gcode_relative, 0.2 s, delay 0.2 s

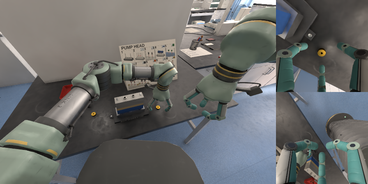R 328 -208 1031, 0 0 -100, -76 65 0, 24, tips 0 -20 132, 18 10 133, -17 10 132. L 481 -100 845, 0 0 -100, 100 0 0, 89, tips 0 54 146, 45 -26 146, -45 -26 146. Base. Head 3 45. Camera 107 2 1333, 70 4 -71, 5 -100 0

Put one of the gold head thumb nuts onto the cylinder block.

T1 G91 G1 X0.0 Y0.0 Z0.0 A0.0 B0.0 C0.0 S24.4
T2 G91 G1 X0.0 Y0.2 Z-1.1 A0.0 B0.0 C0.0 S60.5
T2 M100 (thumb) 0.0 -6.5 0.0
T2 M100 (index) -5.9 3.4 0.0
T2 M100 (middle) 5.2 3.4 0.1
